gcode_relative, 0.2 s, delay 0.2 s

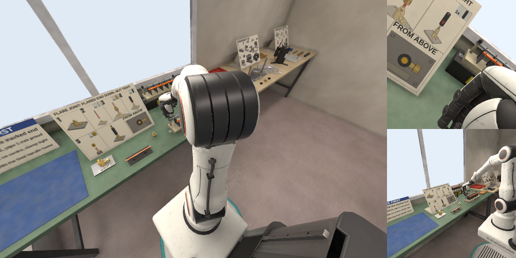R 564 -178 116, 4 0 -100, 100 -1 4, 3, tips 23 49 177, 34 76 178, 9 71 177, -14 61 80, -31 59 73. Base. Head -41 48. Camera 0 104 669, 50 -44 -74, -66 -76 0

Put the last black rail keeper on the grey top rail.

G91 G1 X0.0 Y0.1 Z-3.4 A0.0 B0.0 C0.0 S0.6
